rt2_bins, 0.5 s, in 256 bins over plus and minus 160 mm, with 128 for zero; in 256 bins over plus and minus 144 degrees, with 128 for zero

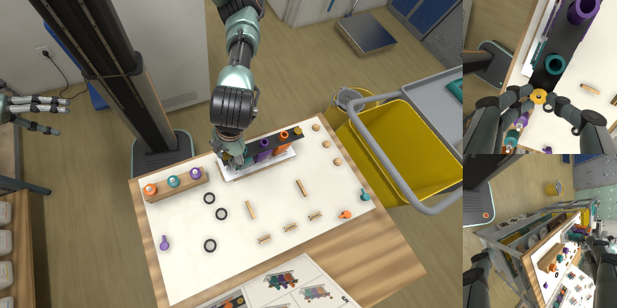R 189 -76 196, -3 76 -65, 1 65 76, 126, tips 0 -75 146, 12 74 147, -12 74 147. L 339 355 147, -1 -1 -100, 83 56 -1, 16, tips 0 17 145, 12 -17 146, -12 -15 146. Base. Camera 552 303 692, -37 11 -92, 17 98 5

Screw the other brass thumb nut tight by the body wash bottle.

0 128 128 128 128 128 128 0 128 128 128 128 128 128 128 128 128 128 127 128 128 128 95 252 128 128 128 128 128 128 128 128 128 128 128 128
